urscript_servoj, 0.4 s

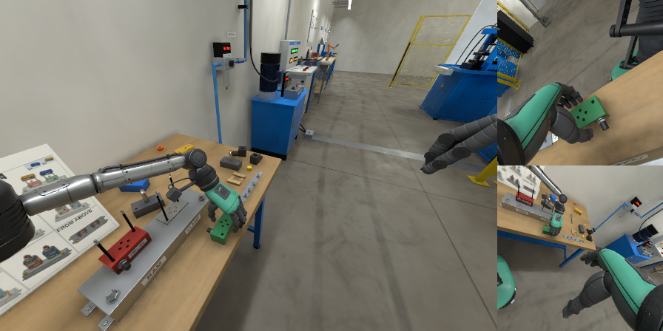R joints 18 67 53 134 110 -115 13, 271 -326 360, -1 0 -100, 86 50 -1, 96, tips 15 -12 123, 21 106 124, 4 106 125, -13 107 122, -28 104 102. L joints 89 26 -95 77 116 -69 -75, 488 19 41, 3 8 -100, 47 88 9, 60, tips 15 -9 125, 21 -84 126, 4 -85 126, -13 -85 122, -28 -87 110. Torso joints 235. Base. Camera 151 -11 502, 80 -10 -59, -11 -99 2
servoj([0.3160, 1.1645, 0.9169, 2.3311, 1.9150, -2.0078, 0.2307]) # right
rq_move(0) # right
set_thumb([0.015, -0.012, 0.123]) # right
set_index([0.021, 0.106, 0.124]) # right
set_middle([0.004, 0.106, 0.125]) # right
set_ring([-0.013, 0.107, 0.122]) # right
set_little([-0.028, 0.104, 0.102]) # right
servoj([1.5549, 0.4528, -1.6660, 1.3395, 2.0232, -1.2005, -1.3097]) # left
rq_move(95) # left
set_thumb([0.015, -0.009, 0.125]) # left
set_index([0.021, -0.084, 0.126]) # left
set_middle([0.004, -0.085, 0.126]) # left
set_ring([-0.013, -0.085, 0.122]) # left
set_little([-0.028, -0.087, 0.110]) # left
set_torso([0.235])
set_base([0.000, 0.000, 0.0000])

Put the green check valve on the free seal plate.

servoj([1.5368, 0.4475, -1.6672, 1.3266, 2.0137, -1.1903, -1.3225]) # left
rq_move(99) # left
set_thumb([0.015, -0.010, 0.125]) # left
set_index([0.021, -0.083, 0.126]) # left
set_middle([0.004, -0.084, 0.126]) # left
set_ring([-0.013, -0.084, 0.122]) # left
set_base([0.000, 0.000, 0.0002])
